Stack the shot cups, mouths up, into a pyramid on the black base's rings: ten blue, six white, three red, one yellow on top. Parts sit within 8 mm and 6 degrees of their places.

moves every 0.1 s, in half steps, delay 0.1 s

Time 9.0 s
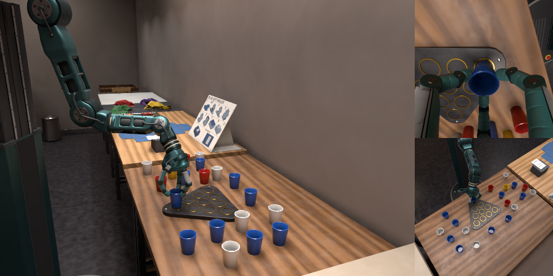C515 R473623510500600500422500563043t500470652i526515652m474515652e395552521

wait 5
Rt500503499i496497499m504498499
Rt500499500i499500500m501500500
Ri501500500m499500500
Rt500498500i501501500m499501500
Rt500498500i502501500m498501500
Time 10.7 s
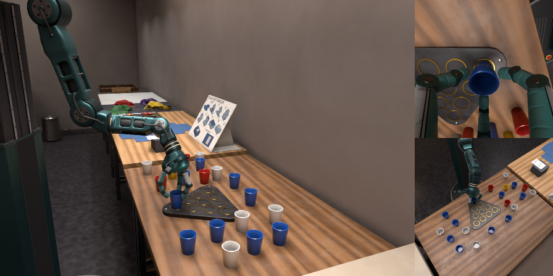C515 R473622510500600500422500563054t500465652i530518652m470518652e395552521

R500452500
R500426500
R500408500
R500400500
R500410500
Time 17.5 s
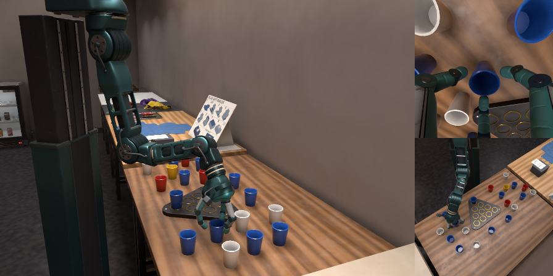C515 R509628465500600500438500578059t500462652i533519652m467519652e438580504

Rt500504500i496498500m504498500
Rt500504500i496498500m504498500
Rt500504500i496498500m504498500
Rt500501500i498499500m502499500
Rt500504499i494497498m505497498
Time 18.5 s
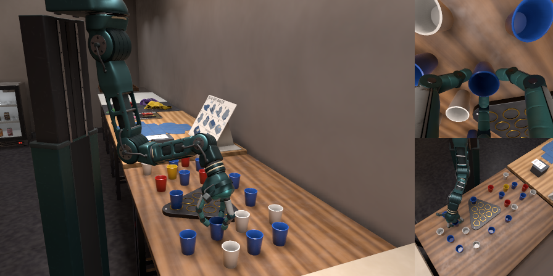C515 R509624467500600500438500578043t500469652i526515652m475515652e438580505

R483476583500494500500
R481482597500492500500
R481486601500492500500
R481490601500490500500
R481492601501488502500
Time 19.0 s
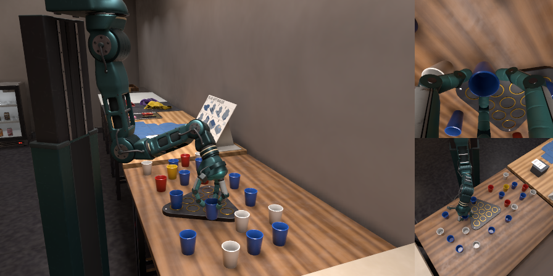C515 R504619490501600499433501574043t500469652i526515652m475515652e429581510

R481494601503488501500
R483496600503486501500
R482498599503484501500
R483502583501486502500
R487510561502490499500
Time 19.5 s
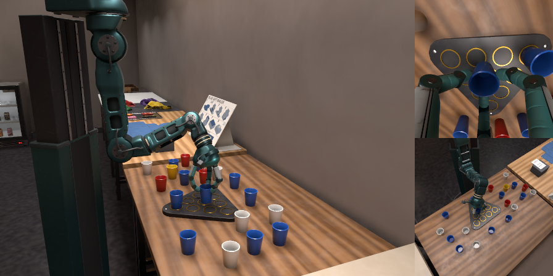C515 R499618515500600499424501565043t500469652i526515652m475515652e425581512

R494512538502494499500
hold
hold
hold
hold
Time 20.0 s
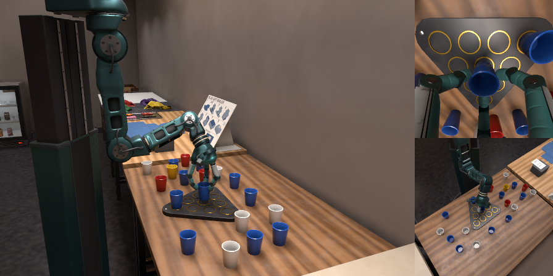C515 R498620520500600500423500563043t500469652i526515652m475515652e424581512

R500512500
R500524500
R499524498
R500514500
R500506500
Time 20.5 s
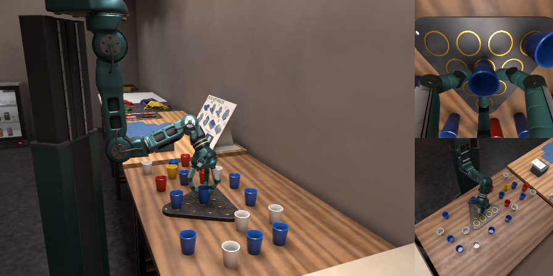C515 R498624520500600500423500563043t500469652i526515652m475515652e424581511

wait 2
Rt500504499i496497499m504497499
Rt500501500i499500500m501500500
Rt500499500i501500500m499500500
Rt500498500i501501500m499501500
Rt500498500i502501500m498501500
Rt500497500i502501500m498501500
Rt500498500m498501500
Ri502501500m498501500
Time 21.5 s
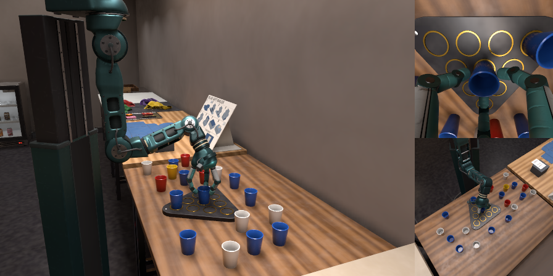C515 R498624520500600500423500563052t500465652i530517653m471517652e423581511

Rt500499500m498501500
hold
R500498500m498501500
R500494500
R500482500
R500468500
R497448509500498500500
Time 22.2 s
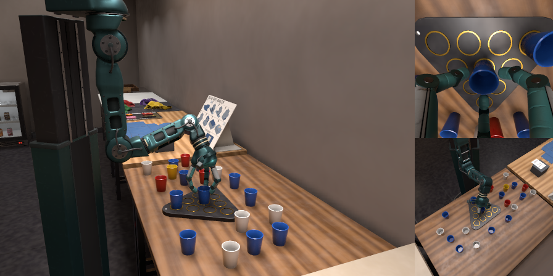C515 R498620520500600500423500563054t500465652i531518653m469518652e424581512

R490432527500494500500
R478438554501486502500
R464468581501478502500
R458496602501474502500
R453510608500472500500
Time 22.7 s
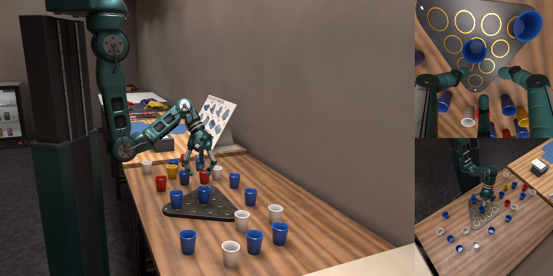C515 R492610535500600500415500552054t500465652i531518653m469518652e426581513

R454516610500472500500
R455522607501472502500
R457528607503474501500
R458534602503476501500
R464538588503482501500
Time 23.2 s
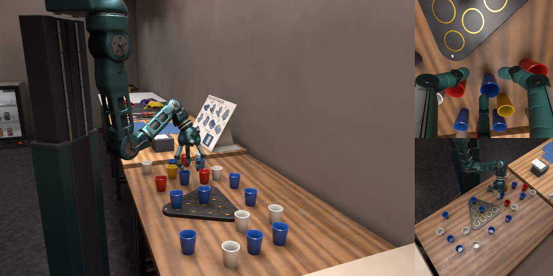C515 R480615562501600499405501531054t500465652i531518653m469518652e427581518

R474540563503488501500
R486532534501494502500
R496516512
R499504503
R500502500502500499500
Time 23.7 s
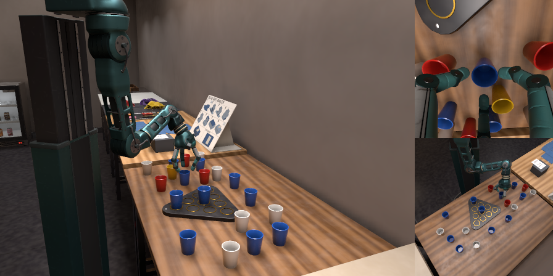C515 R477622571500600500403500526054t500465652i531518653m469518652e428581520

R500500500
hold
R500508500t500497500i503502500m498501500
R500524500
R500530500
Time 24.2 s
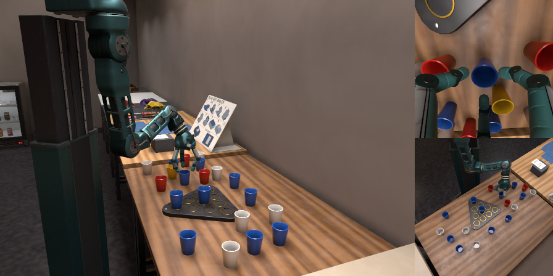C515 R477624571500600500403500526058t500462652i533519653m468519652e427581520

R499526498
R500518500
hold
hold
hold
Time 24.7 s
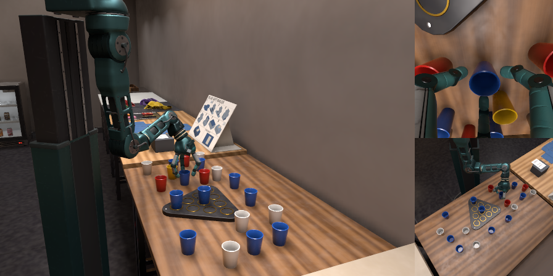C515 R477628571500600500403500526060t500462652i534519653m467519652e427581519

Rt500505500i495497500m504498500
hold
hold
Rt500505500i495497500m504498500
hold
Rt500501500i497499499m502499500
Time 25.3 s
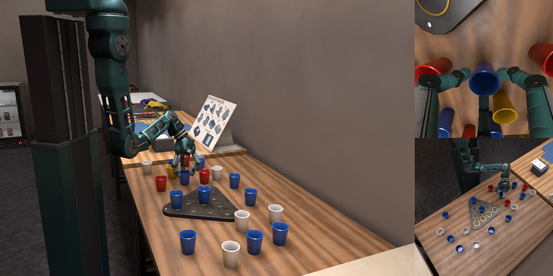C515 R477628571500600500403500526047t500469652i527516653m472516652e427581519

Rt500504499i494496498m505497499
Rt500507497i490494496m509495497
R501490497
R500472494t500508498i490494497m509495497
R503458472500504500500
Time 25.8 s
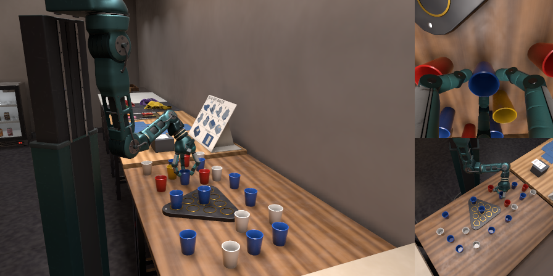C515 R477625570500600500403500525043t500470652i526515652m474515652e427581519

R508458434500512500500
R512462403500518500500
R514468390500522500500
R514472388498526501500t500506498i492495497m507496498
R515478386498528501500
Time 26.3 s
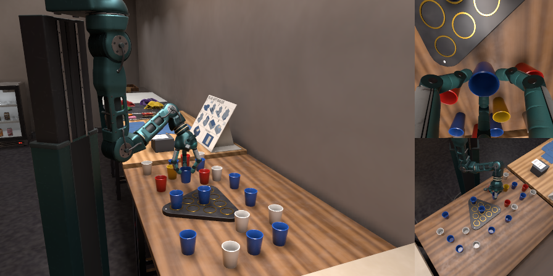C515 R480616548500600501409500541043t500470652i526515652m474515652e421581510

R514486388498532501500t500505498i493495497m506496498
R514500390498534501500
R512516408497530499500
R507532439497520499500t500507498i492495497m507495497
R505532471i491494497m508495497
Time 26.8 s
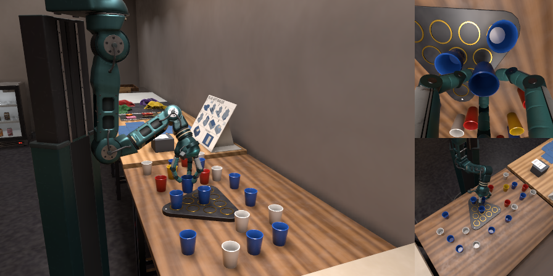C515 R483617524500600501422499562044t500470652i526515652m474515652e413581506

R503520491m508495497
Ri490494497
R500500500
R500498500500502500500
hold
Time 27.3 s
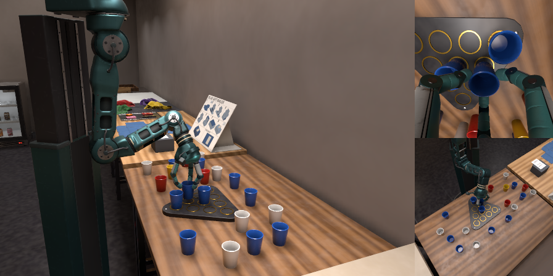C515 R483620522500600500422500563043t500470652i526515652m474515652e412581506

hold
R500514500
R500524500i491494497m507495498
R497524499
R499514498
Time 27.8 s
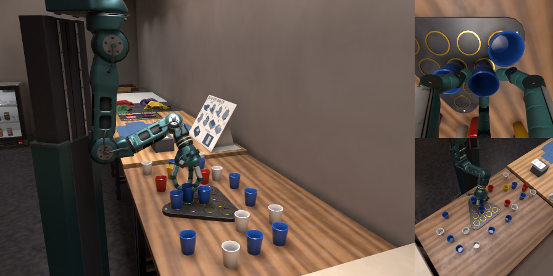C515 R483623522500600500423500563043t500470652i526515653m474515652e411581506

hold
R500502500i492494497
Rt500506499i492494497m507495498
Ri492495497m506496498
Rt500504499i494496498m505497499
Rt500501499i498499499m502499499
Rt500499500i501500500m499500500
Rt500499500i501501500m499501500
Rt500498500i501501500m498501500
Rt500498500i502501500m498501500
Rt500497500i503502500m497502500
Ri503502500
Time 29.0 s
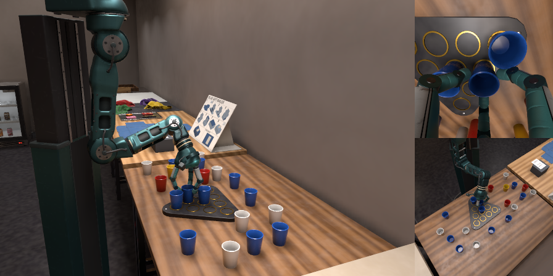C515 R483624522500600500423500563049t500467652i528516653m471516652e411581506

Rt500498500
hold
hold
R500496500
R500490500
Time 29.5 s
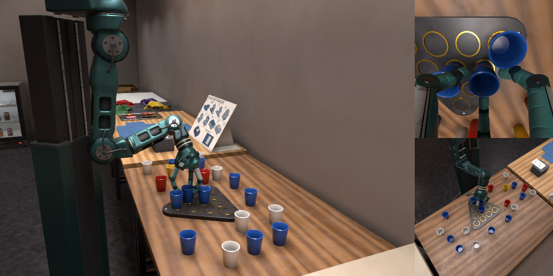C515 R483624522500600500423500563054t500465652i531518653m469518652e411581506

R500478500
R499464498
R501444489500502500500
R501432472500506500500
R505450439500514500500
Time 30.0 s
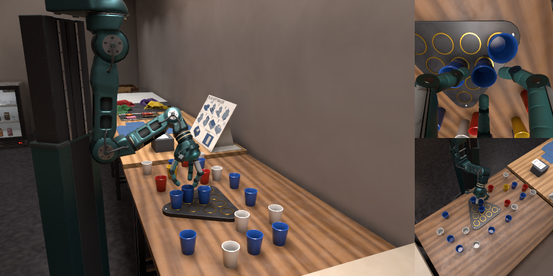C515 R483613520500600500424500565054t500465652i531518653m469518652e413581507

R507478411500520500500
R505500395500524500500
R506508391498524501500
R506514391498522501500
R507516393498520501500
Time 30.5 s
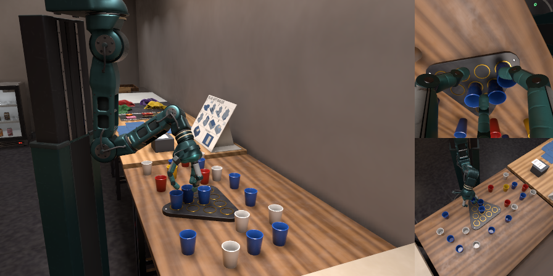C515 R485611495500600501437499578054t500465652i531518653m469518652e414581512

R507518393498518501500
R507520393498514501500
R507522393497512499500
R505522395497508499500
R506524397497506499500
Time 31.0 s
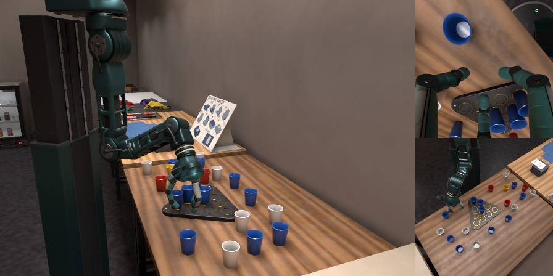C515 R486616467500600501447499585054t500465652i531518653m469518652e422581511

R506524403
R507524424
R504522448
R502516474498500501500
hold
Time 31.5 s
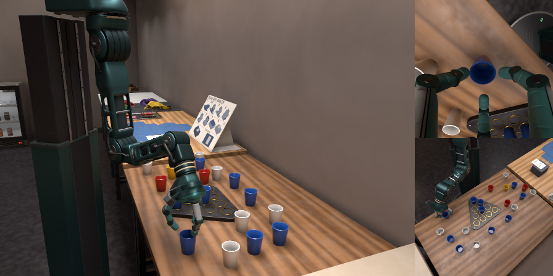C515 R487622450500600501448499586054t500465652i531518653m469518652e429581506

hold
hold
hold
R500516500t500497500i502501500m497501500
R500530500
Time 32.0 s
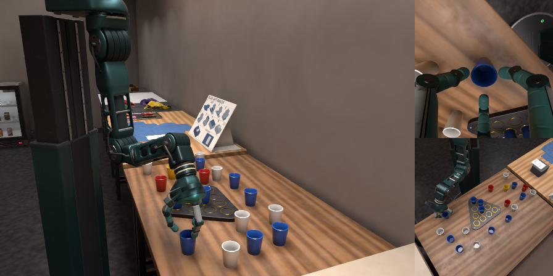C515 R487623450500600500448500586055t500464652i531518653m469518652e429581506

R500532500i502501500
R502522499
R500512500
hold
R500500500
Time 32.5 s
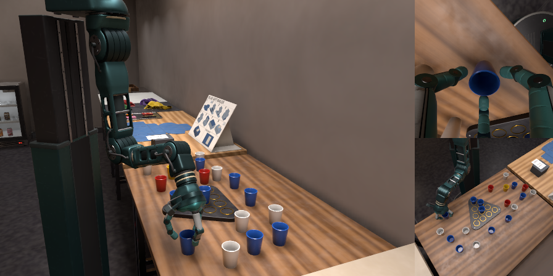C515 R487628450500600500449500586060t500462652i533519653m467519652e428581507

hold
Rt500503500i497498500m502499500
Rt500505500i495497500m504498500
Rt500505500
Rt500505500i495497500m504498500
Rt500504500m504498500
Rt500501500i499499500m501500500
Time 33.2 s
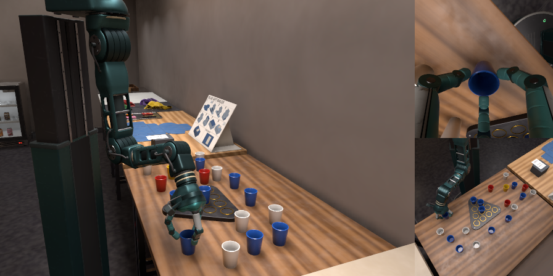C515 R487628450500600500449500586047t500468653i527516653m472516652e428581507

Rt500504499i495497498m504498499
Rt500507497i490494496m508496497
R500496500t500508497m509495497
R499482503t500508498i490494497
R500466513
R502460544500496500500
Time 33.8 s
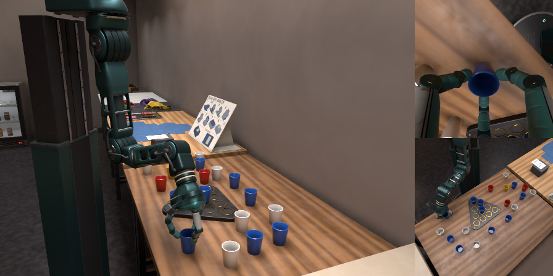C515 R487625451500600500449500586043t500470652i526515652m474515651e428581507

R502464577500492500500
R502470601500490500500
R502474607500488500500
R502476609502484499500
R504480608503482501500t500507498i491495497m506496498
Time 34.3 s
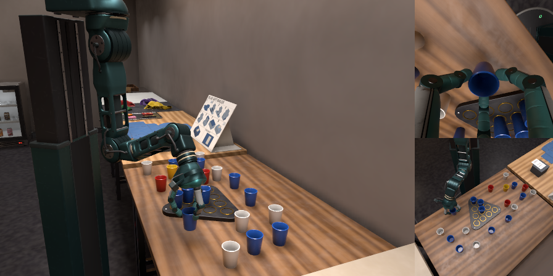C515 R488617472500600499442501581043t500470652i526515652m474515651e419581512

R505484610503480501500t500506498
R503488611503476501500i492495497
R502500609502474499500i492495497
R502512601502476499500
R501528573503482501500
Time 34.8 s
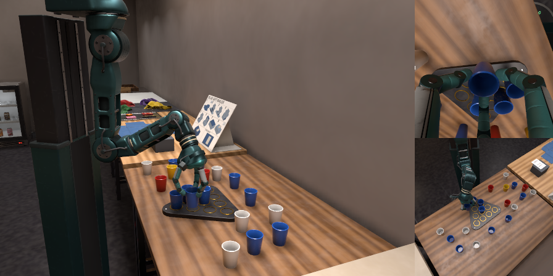C515 R488614500500600499427501568043t500470652i526515652m474515651e413581510

R502534544503490501500
R502526518
R502510506502498499500
R500502500
hold
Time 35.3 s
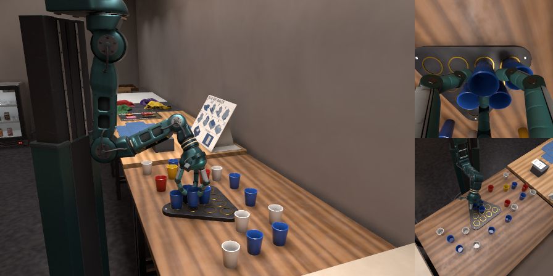C515 R489620508500600500422500563043t500470652i526515652m474515651e412581510

R500502500
R500512500
R499524498
R497524499
R497514499
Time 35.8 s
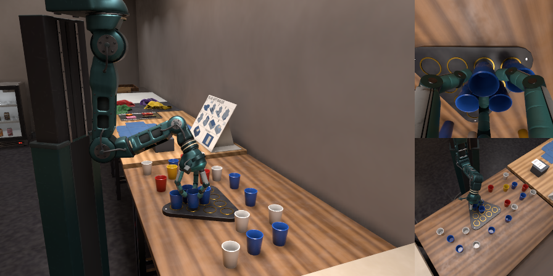C515 R488623508500600500422500563043t500470652i526515652m474515651e411581509

R500506500
hold
Rt500507498i492494497
hold
Rt500505499i493495498m505497499
Rt500502499i498498499m502499499
Rt500499500i501500500m499500500
Rt500499500i501501500m499501500
Rt500498500i502501500m498501500
Rt500497500i502501500m498501500
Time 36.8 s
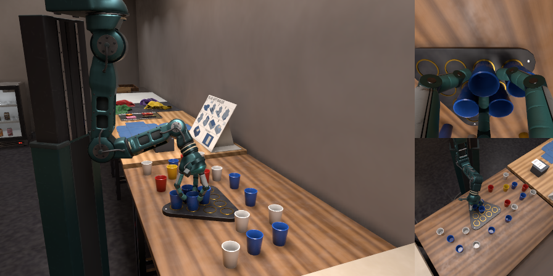C515 R488624508500600500422500563047t500468652i528516653m472516652e411581509

Rt500497500i503501500m497501500
Rm499501500
hold
hold
R500498500
R500496500
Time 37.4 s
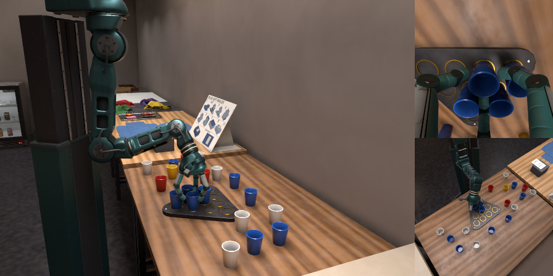C515 R488624508500600500422500563052t500465652i530517653m471517652e411581509

R500490500
R500480500t500499500m499500501
R503466501i501500500
R514444504m499501501
R532428508
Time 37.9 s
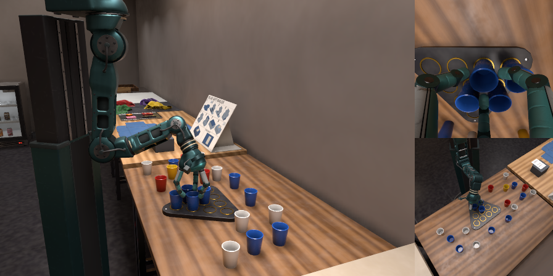C515 R489619508500600500422500563054t500464652i531518653m470517652e414581510

R561438518500498500500
R584460525501496502500
R598484529
R603496531
R603508531
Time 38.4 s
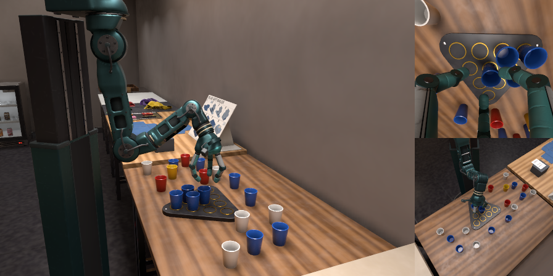C515 R507608513499600500421499562054t500464652i531518653m469518653e438580514

R602512529499502498500
R600520528
R598524529499502498500
R592536529499502498500
R582544526501504497500
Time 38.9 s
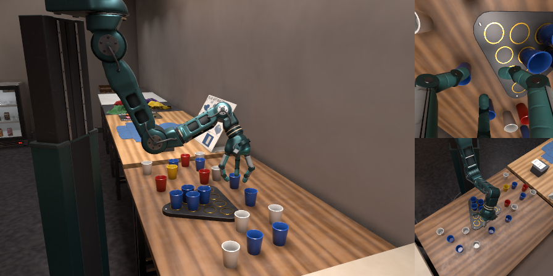C515 R533612521499600500422499563054t500464652i531518653m469518653e460573519

R556548517
R530542509
R511528503
R502510499
hold
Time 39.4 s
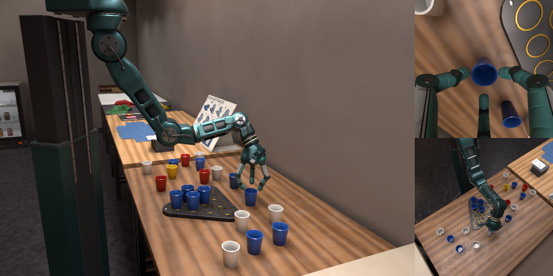C515 R543622524500600500423499564054t500464652i531518653m469518653e466569521

hold
R500516500t500498500i502501500m497501500
R500530500t500497500i503502500
R497532499
R500522500
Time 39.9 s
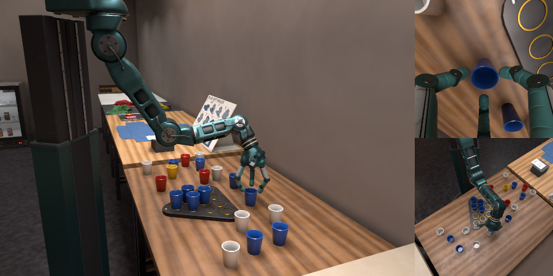C515 R543625524500600501423500564059t500462653i533519653m467519653e465569521

R500512500
hold
hold
Rt500503500i497498500m503498500
Rt500505500i495497500m505497500
Rt500505500
